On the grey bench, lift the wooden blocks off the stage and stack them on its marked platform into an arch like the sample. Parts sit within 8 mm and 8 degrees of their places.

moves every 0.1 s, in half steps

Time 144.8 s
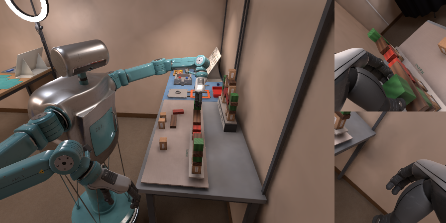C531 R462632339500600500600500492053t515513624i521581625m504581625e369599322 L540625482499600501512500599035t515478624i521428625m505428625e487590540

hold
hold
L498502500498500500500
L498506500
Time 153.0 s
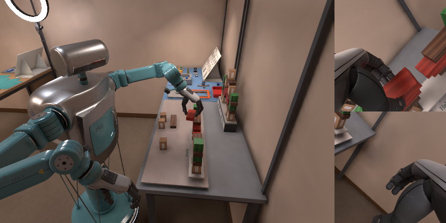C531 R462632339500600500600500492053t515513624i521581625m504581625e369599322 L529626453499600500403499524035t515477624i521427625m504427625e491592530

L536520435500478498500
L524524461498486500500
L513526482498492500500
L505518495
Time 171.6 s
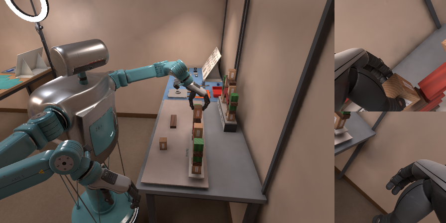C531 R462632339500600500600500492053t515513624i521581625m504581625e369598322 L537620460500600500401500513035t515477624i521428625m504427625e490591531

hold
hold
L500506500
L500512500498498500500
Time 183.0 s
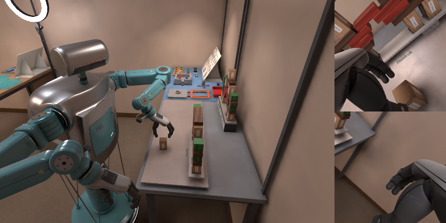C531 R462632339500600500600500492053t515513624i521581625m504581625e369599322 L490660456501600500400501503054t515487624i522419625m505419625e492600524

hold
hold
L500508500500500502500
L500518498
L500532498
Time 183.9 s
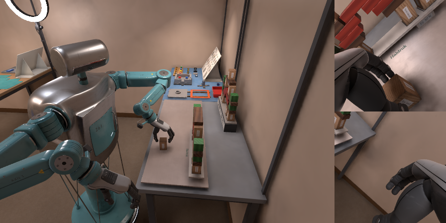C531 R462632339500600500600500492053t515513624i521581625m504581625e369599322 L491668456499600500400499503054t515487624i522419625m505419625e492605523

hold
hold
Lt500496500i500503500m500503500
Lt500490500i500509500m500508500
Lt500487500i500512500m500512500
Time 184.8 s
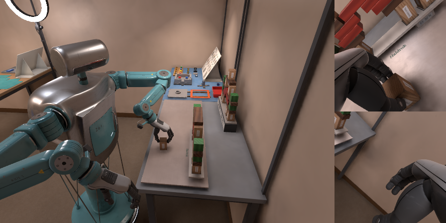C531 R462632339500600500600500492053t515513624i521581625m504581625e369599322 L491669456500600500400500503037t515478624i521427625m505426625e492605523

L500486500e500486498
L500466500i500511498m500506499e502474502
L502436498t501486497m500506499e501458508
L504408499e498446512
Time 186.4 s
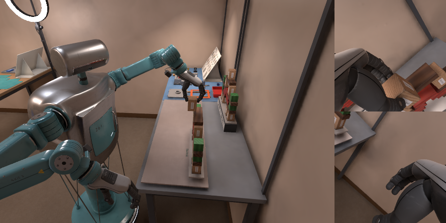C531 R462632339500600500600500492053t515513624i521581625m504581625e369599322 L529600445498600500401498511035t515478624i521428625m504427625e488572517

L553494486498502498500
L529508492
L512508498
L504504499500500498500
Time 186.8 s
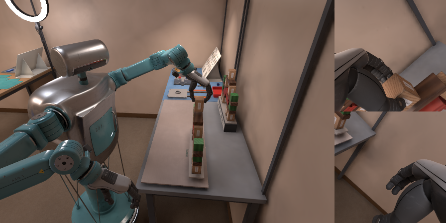C531 R462632339500600500600500492053t515513624i521581625m504581625e369599322 L535600444499600500401499512035t515478624i521428625m504427625e488573514

hold
hold
L498504500500500498500
L498508500
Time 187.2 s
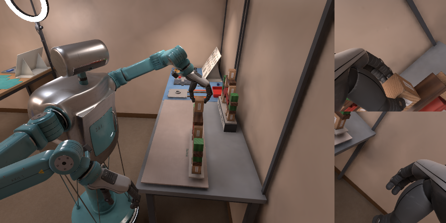C531 R462632339500600500600500492053t515513624i521581625m504581625e369599322 L535601443500600500401500512035t515478624i521428625m504427625e488573514

L498514500
L500518500500502500500
L500520500
L500518500
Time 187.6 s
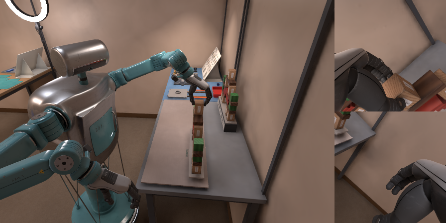C531 R462632339500600500600500492053t515513624i521581625m504581625e369599322 L535605444501600500401501513035t515478624i521428625m504427625e489575515

L498514500
L500508500
L500504500
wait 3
Lt500493499i500505499m500503499
L500500500t499500500i500501500m500501500
Lt500501500i500499500m500499500
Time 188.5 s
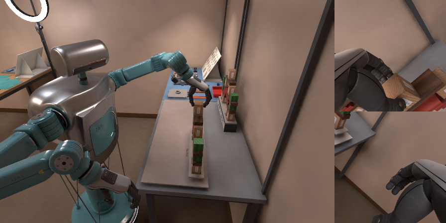C531 R462632339500600500600500492053t515513624i521581625m504581625e369599322 L534606443501600500401501513037t515479624i521427625m504427625e489576515

L500498500t500501500i500498500m500498500
L500496500t500501500i500497500m500497500
L500492500t500502500i500497500m500497500
L500480500t500508500i500493500m500493500
L499468504i500495500
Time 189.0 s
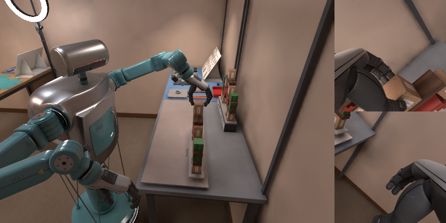C531 R462632339500600500600500492053t515513624i521581625m504581625e369599322 L534605444500600500401500513042t515481624i521424625m504424625e489575515

L492462529500504500500i500496500m500496500
L483460558500508500500
L476470593500512500500e483498597
L468484617500516500500e474506619
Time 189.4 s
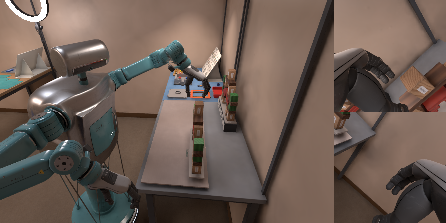C531 R462632339500600500600500492053t515513624i521581625m504581625e369598322 L531596455501600500402501518054t515488624i521419625m504419625e487573526

L464496628500518500500
L464506630502520502500
L466512630502520502500
L464514628500518502500
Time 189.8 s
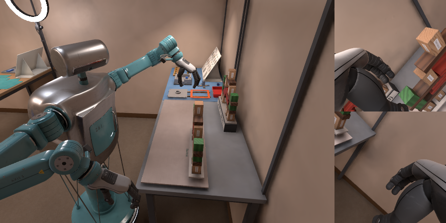C531 R462632339500600500600500492053t515513624i521581625m504581625e369599322 L524597482501600500405501532054t515488624i521419625m504419625e478580552

L464520628500518502500
L465524624502518502500
L471528611502516502500
L476530591502512502500
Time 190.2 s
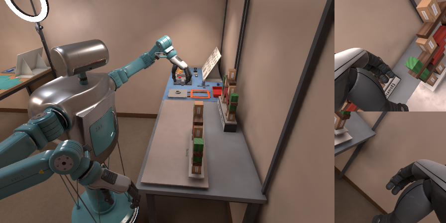C531 R462631339501600500600500492053t515513624i521581625m504581625e369599322 L517601507501600500410501543054t515488624i521419625m504419625e462590572

L483528558500508500500
L491522531500504500500
L496514512
L499506504
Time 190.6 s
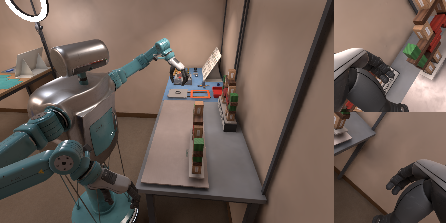C531 R462632339500600500600500492053t515513624i521581625m504581625e369599322 L514606516501600499412501547054t515488624i521419625m504419625e454593577

hold
hold
hold
hold
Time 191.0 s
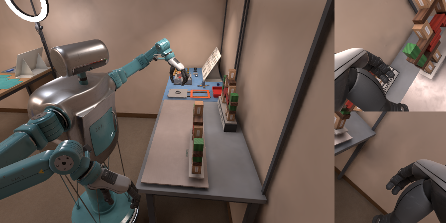C531 R462632339500600500600500492053t515513624i521581625m504581625e369599322 L514606516501600500412501547054t515488624i521419625m504419625e454593577

hold
hold
hold
hold
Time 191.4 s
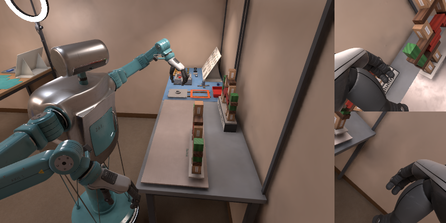C531 R462632339500600500600500492053t515513624i521581625m504581625e369599322 L514606516501600500412501547054t515488624i521419625m504419625e454593577

done
